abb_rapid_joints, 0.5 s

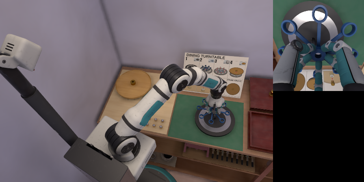R joints 25 55 84 0 42 -76, 611 -258 134, -1 0 -100, 63 78 0, 32, tips 0 -24 146, 22 -7 145, 14 19 145, -14 21 145, -24 -8 145. Torso joints 805. Base. Camera -185 -410 1352, 45 44 -78, 52 -84 -17
MoveAbsJ [25.2,54.6,83.6,0.2,42.0,-76.2], vmax, fine, tool0;
g_MoveTo 32.4;
Set_thumb [0.0,-23.9,145.8];
Set_index [22.2,-6.9,145.0];
Set_middle [13.8,19.1,145.1];
Set_ring [-14.2,20.7,145.3];
Set_little [-23.6,-8.2,145.3];
Set_torso [805.0];
Set_base [0.0,0.0,0.0];

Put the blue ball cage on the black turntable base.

MoveAbsJ [26.3,57.6,79.4,0.0,43.0,-77.1], vmax, fine, tool0;
g_MoveTo 17.2;
Set_thumb [0.0,-16.1,142.1];
Set_index [12.4,-5.4,140.3];
Set_middle [8.3,12.2,141.0];
Set_ring [-9.9,9.8,140.3];
Set_little [-14.4,-2.4,140.3];
Set_base [-0.1,0.0,0.0];
